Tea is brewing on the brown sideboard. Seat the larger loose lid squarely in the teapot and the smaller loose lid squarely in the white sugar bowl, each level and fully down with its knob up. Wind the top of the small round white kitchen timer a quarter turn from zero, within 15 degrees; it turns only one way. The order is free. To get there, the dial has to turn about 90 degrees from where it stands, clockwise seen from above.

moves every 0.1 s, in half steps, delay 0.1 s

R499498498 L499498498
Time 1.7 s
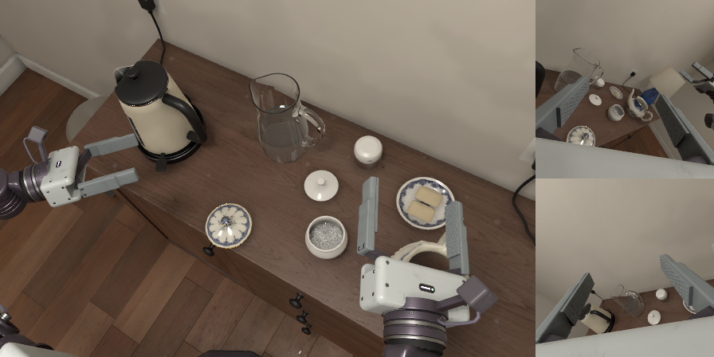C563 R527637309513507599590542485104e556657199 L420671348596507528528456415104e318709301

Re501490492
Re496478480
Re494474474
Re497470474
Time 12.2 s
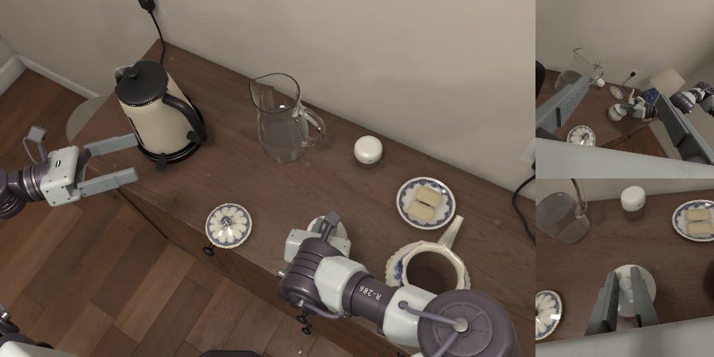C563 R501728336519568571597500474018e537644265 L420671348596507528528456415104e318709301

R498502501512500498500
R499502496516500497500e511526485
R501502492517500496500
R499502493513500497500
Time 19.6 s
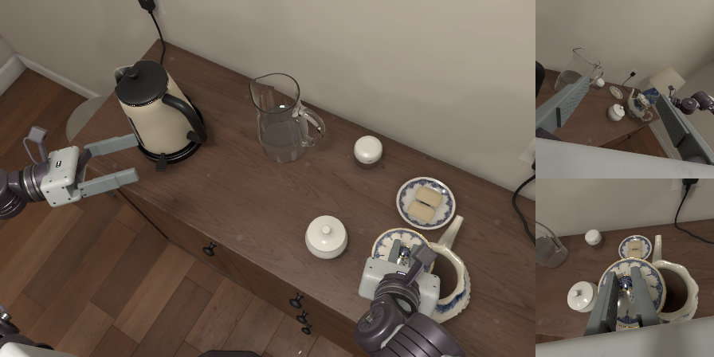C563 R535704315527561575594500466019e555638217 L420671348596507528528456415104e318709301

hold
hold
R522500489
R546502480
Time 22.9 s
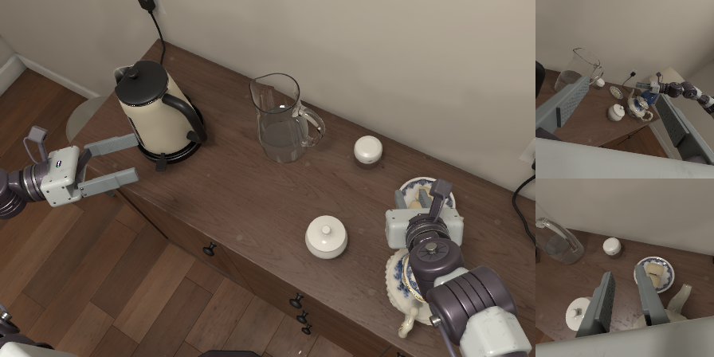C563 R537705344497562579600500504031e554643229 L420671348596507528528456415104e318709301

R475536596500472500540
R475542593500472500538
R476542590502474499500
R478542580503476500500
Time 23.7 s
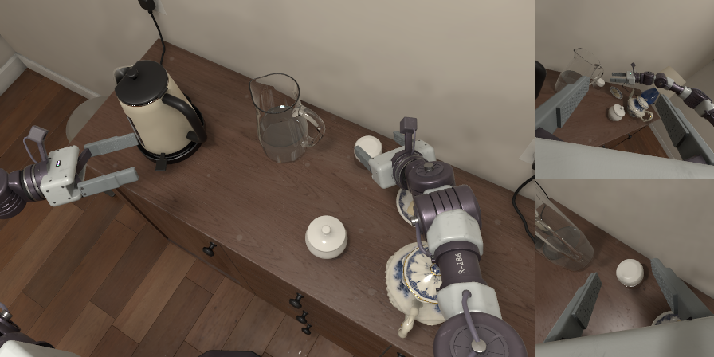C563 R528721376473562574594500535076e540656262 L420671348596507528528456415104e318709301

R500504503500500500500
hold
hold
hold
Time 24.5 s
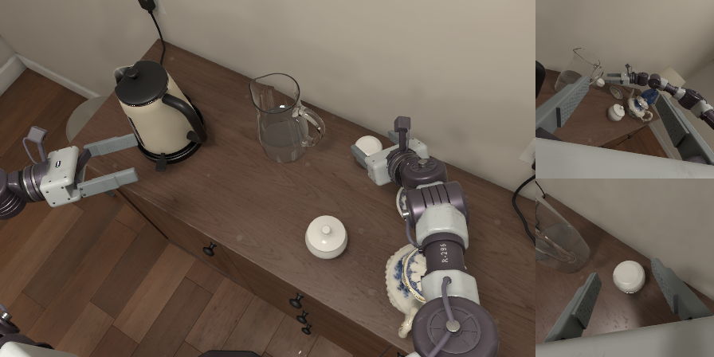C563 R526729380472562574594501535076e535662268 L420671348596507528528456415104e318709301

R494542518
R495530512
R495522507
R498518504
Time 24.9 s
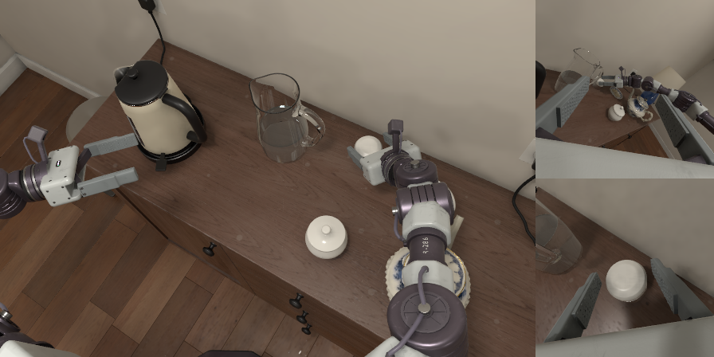C563 R525737384472562574594500535076e530668272 L420671348596507528528456415104e318709301

R498510501
hold
hold
R500496497502502499474
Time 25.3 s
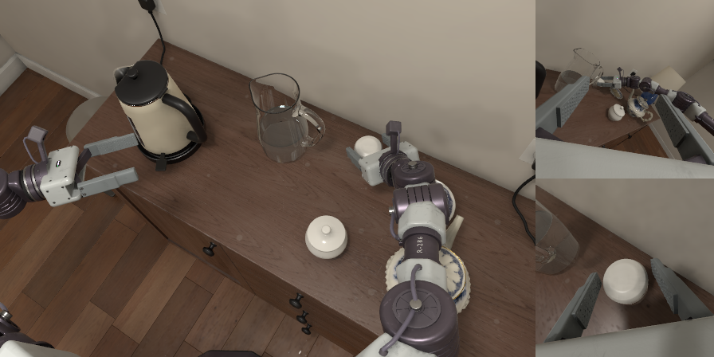C563 R525739384472562574594500535076e529670273 L420671348596507528528456415104e318709301

hold
R499498496500500500500
hold
hold
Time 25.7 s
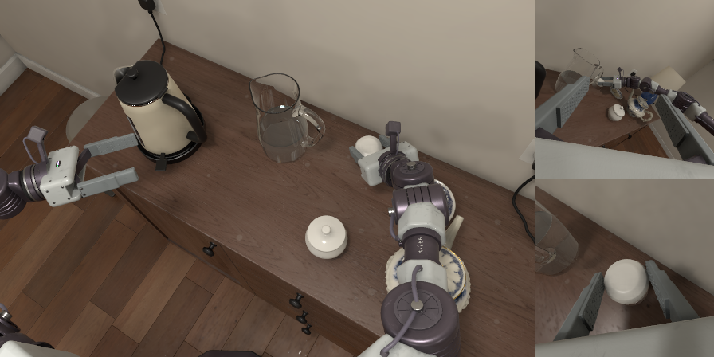C563 R525738384473562574594500534061e529670273 L420671348596507528528456415104e318709301

R500498497
hold
hold
R500502497
R500508497
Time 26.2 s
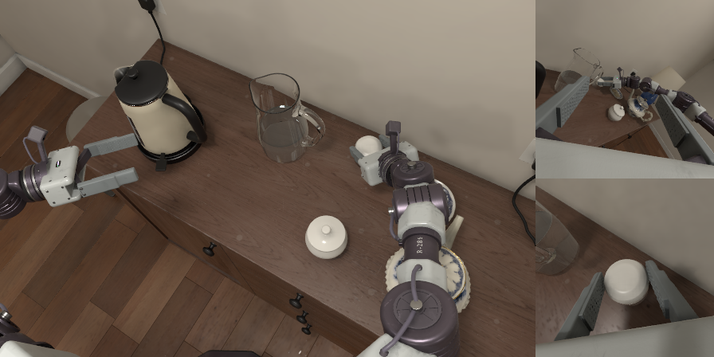C563 R525738385473562574594500534061e529670273 L420671348596507528528456415104e318709301

hold
R500508497500502500500
R502510499500514500500
R504510499500528500500
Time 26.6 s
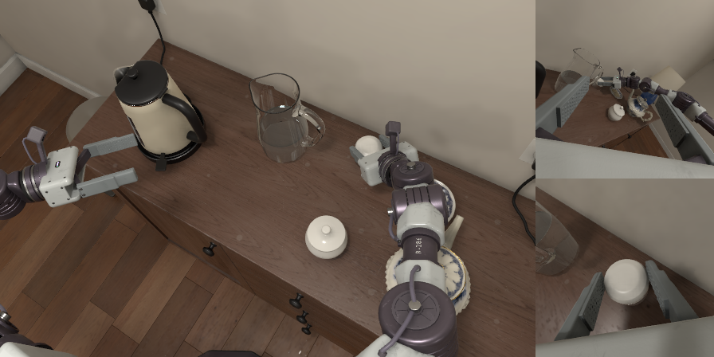C563 R525738385476561575595499531060e529670272 L420671348596507528528456415104e318709301

R504510499498534501500
R504510499498534501500
R504510499498534501500
R505510496498536501500
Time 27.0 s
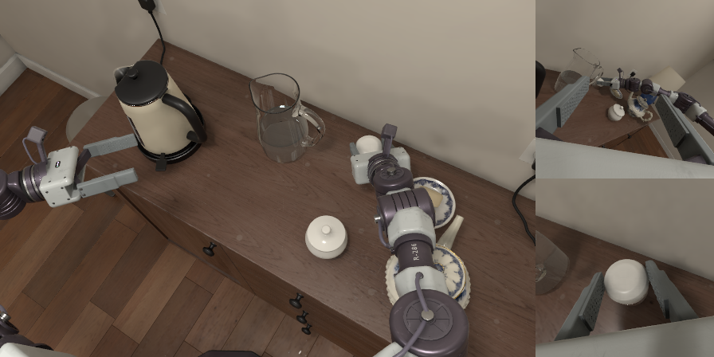C563 R526738385495561579600500507060e532670270 L420671348596507528528456415104e318709301

R505510496498536501500e489500512
R503510495498534501500e484504518
R503510495498536501500
R503510495498536501500
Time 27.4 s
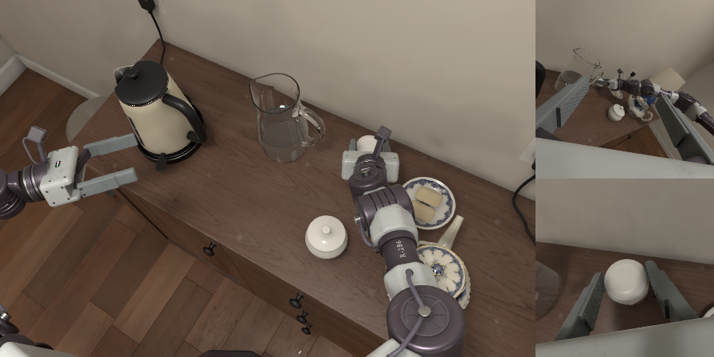C563 R527738385515561578598499481060e530669272 L420671348596507528528456415104e318709301

R503510495498534501500
R503510495498534501500
R503510495498536501500
R503510495498534501500
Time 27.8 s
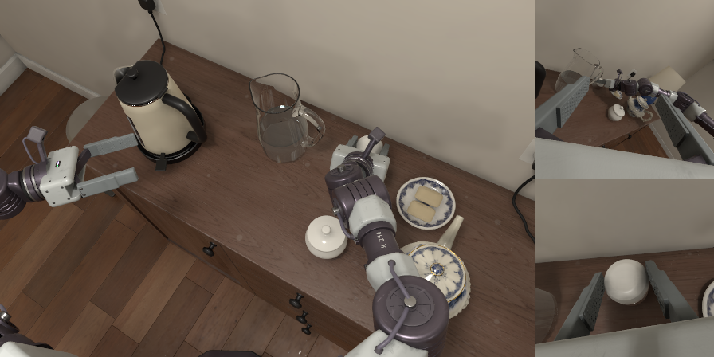C563 R528738385535561571590499457060e524671277 L420671348596507528528456415104e318709302

R502510496498520501500
R500510497498508501515
hold
hold
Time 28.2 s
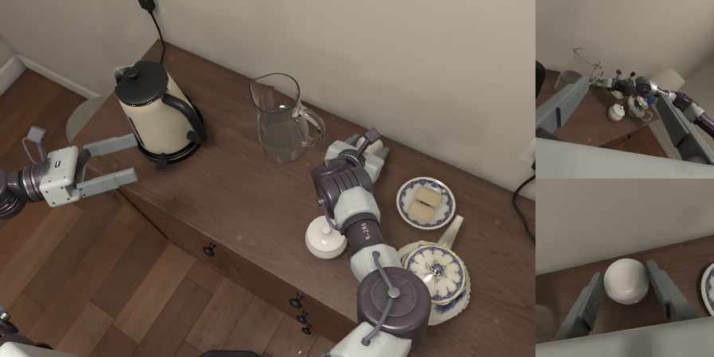C563 R529740384541562567586499448065e521672279 L420671348596507528528456415104e318709302

hold
R498494494501498502500
R496490495501486502500
R496488498500472500500
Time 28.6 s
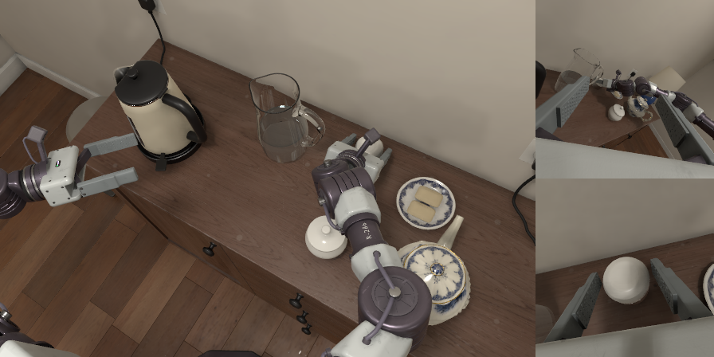C563 R528739384538562569588500452076e522672278 L420671348596507528528456415104e318709301

R497490497502466499500
R496494498502464499500
R496498498500464500500
R496498498501464502500
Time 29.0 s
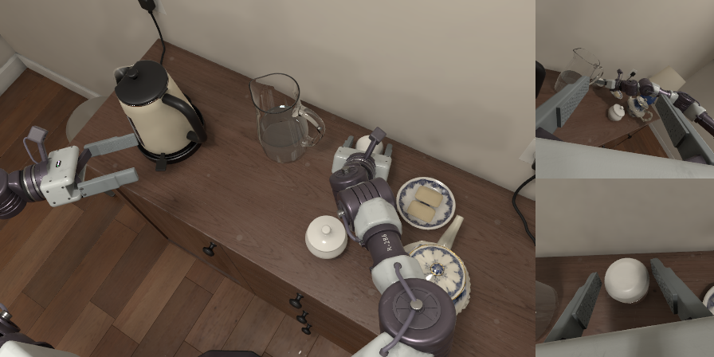C563 R527738385523561576596499472076e528670274 L420671348596507528528456415104e318709301

R496498498501464502500
R496498498500464500500
R496498498500464500500
R495498497501466502500
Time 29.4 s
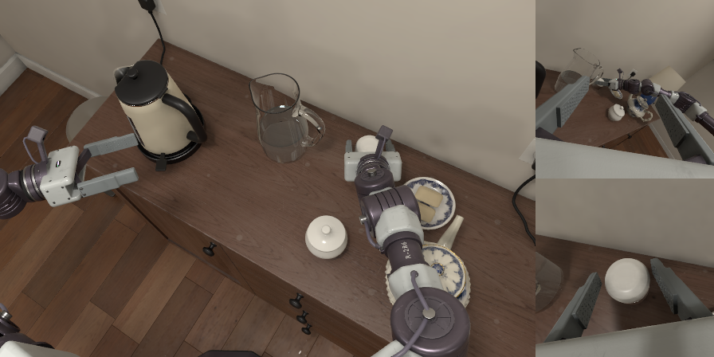C563 R526738385500562579600499500076e532669270 L420671348596507528528456415104e318709301

R496498495501466502500
R496498495500464500500
R495498497500464500500
R495496497500468500500
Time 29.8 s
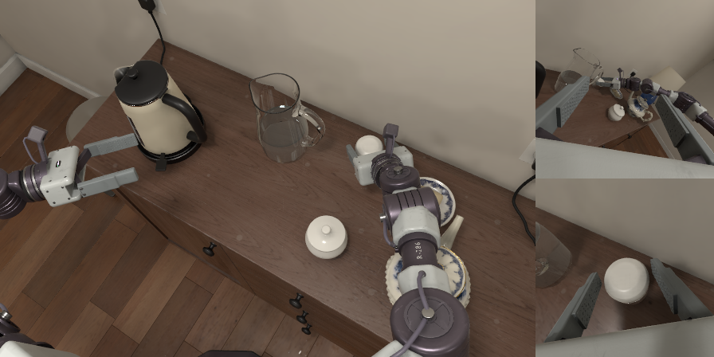C563 R526739385482562577597500523076e532669270 L420671348596507528528456415104e318709301

R497498497500480500500
R499498496
hold
hold
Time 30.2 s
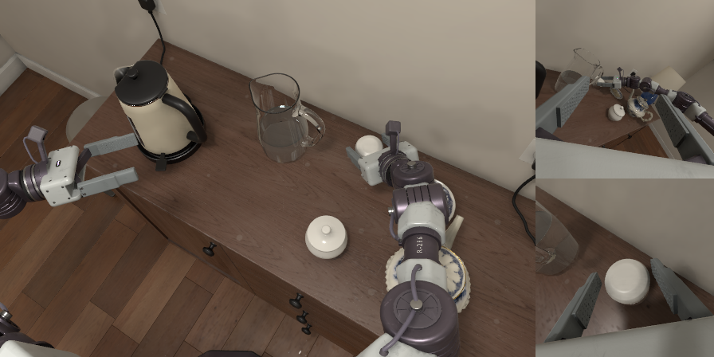C563 R525739384473562574594500534076e529670273 L420671348596507528528456415104e318709301

hold
R500498497500500500474
hold
hold
hold
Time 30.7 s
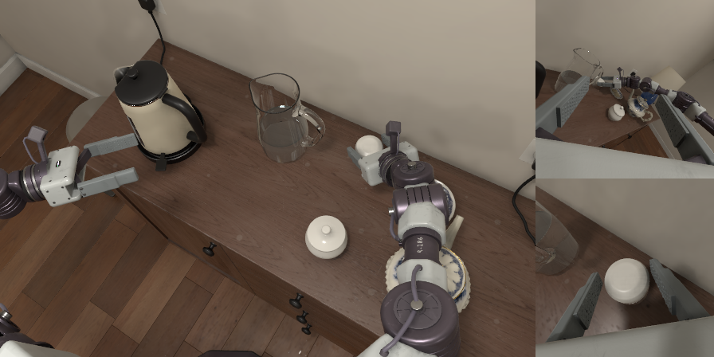C563 R525739385473562574594500534065e529670273 L420671348596507528528456415104e318709301

hold
hold
hold
hold
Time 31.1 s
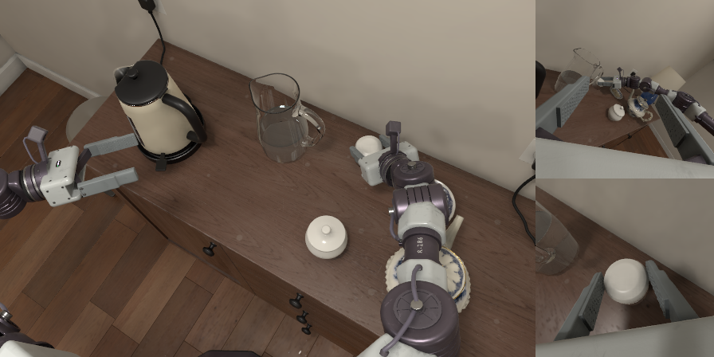C563 R525739385473562574594500534061e529670273 L420671348596507528528456415104e318709301

R500500497
R499504498
R499506498
R499508498
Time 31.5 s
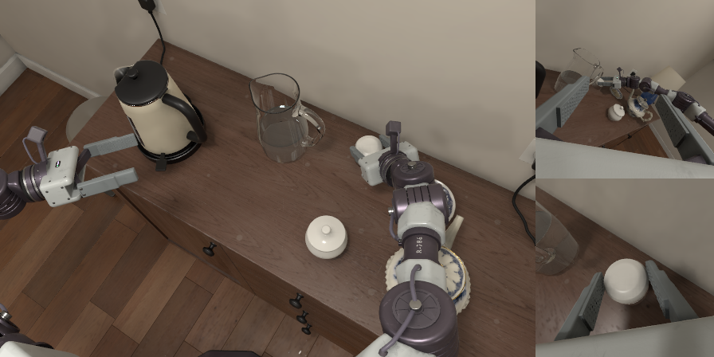C563 R525739385473562574594500534061e529670273 L420671348596507528528456415104e318709301

R500508500500508500500
R502508499500520500500
R504508499500532500500
R503508497500536500500
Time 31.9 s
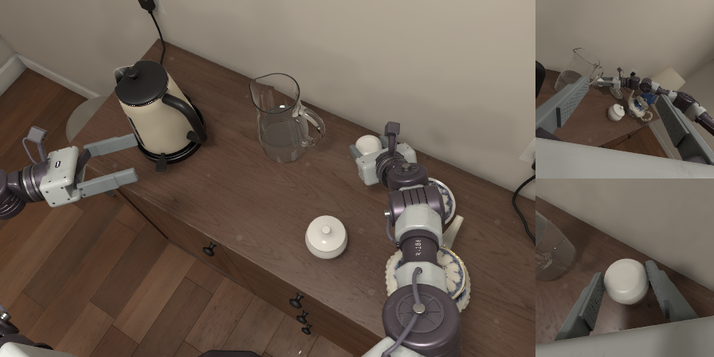C563 R525739385480561576597500525061e530670272 L420671348596507528528456415104e318709301

R503508497500534500500
R505508496498534501500
R505508496498534501500
R505508496500536500500
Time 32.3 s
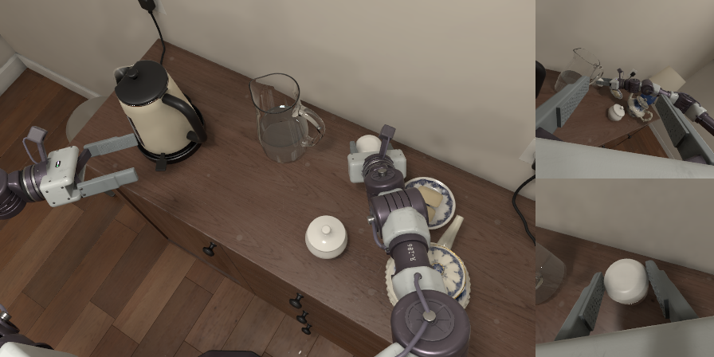C563 R527739385503561579600500497061e531670270 L420671348596507528528456415104e318709301

R503508495498536501500
R503508495498534501500
R503508495498534501500e472504529
R503508495498536501500e467506530
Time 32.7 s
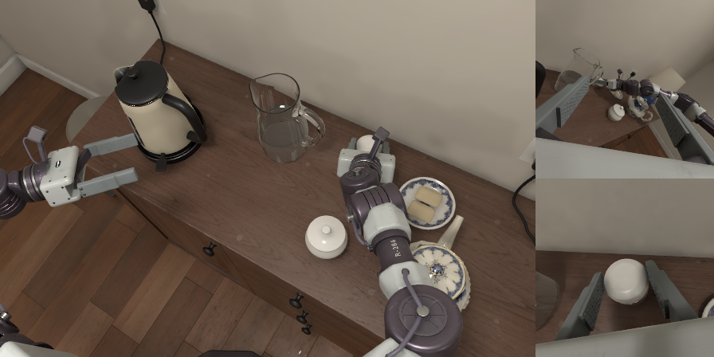C563 R528738385523561576596500472061e528670273 L420671348596507528528456415104e318709301

R503510495498536501500
R503510495498536501500
R502510496498528501500
hold
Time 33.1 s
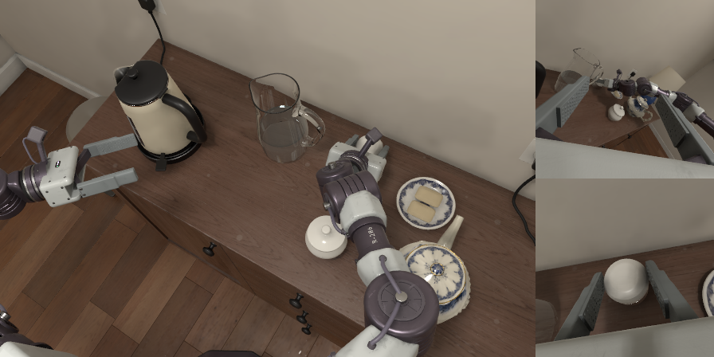C563 R529738385540561569586500450061e522672279 L420671348596507528528456415104e318709301

hold
R500510497
hold
R499510496498500501515
hold
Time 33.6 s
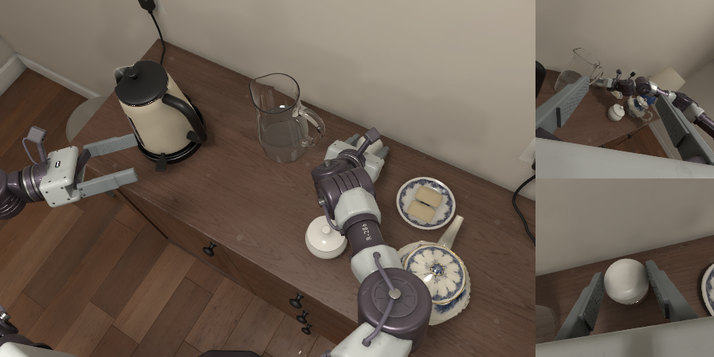C563 R529739384541561568586500449061e521673279 L420671348596507528528456415104e318709301

hold
hold
R498490494
R493468485
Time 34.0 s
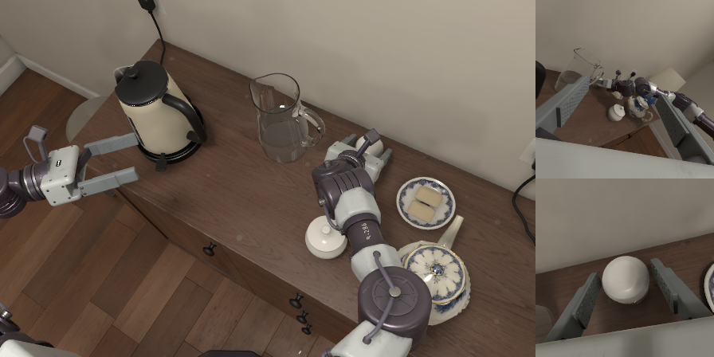C563 R528740384541562568586500449076e521673279 L420671348596507528528456415104e318709301

R488444476
R483420470500498500500
R480406467500496500500
R482398468502494499500
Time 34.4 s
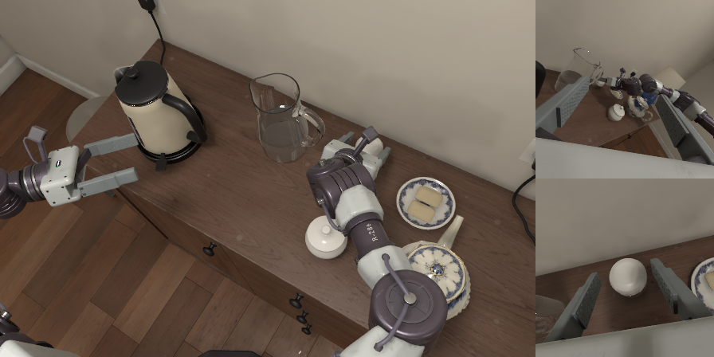C563 R526728380540561568586500449076e527665275 L420671348596507528528456415104e318709301

R482398468502494499500
R483406473502494499500
R485416476500494500500
R488434479
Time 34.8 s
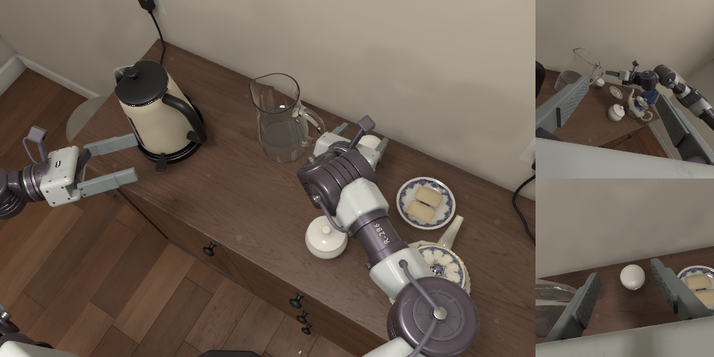C563 R522708374537560571589500453076e531656272 L420671348596507528528456415104e318709301

R492452484500498500500
R495474491
hold
hold
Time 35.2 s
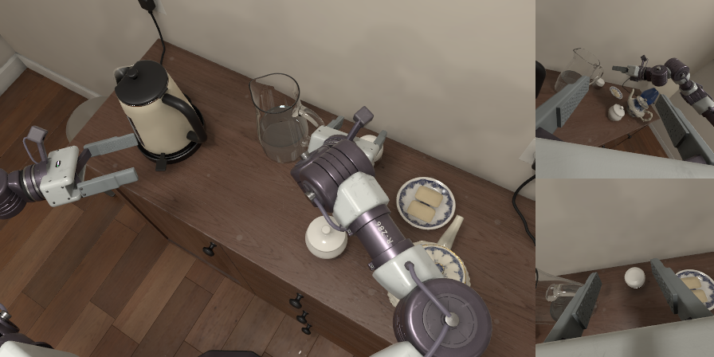C563 R520700372536560571589500455076e532653272 L420671348596507528528456415104e318709301

hold
R502498496
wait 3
R502498496
hold
hold
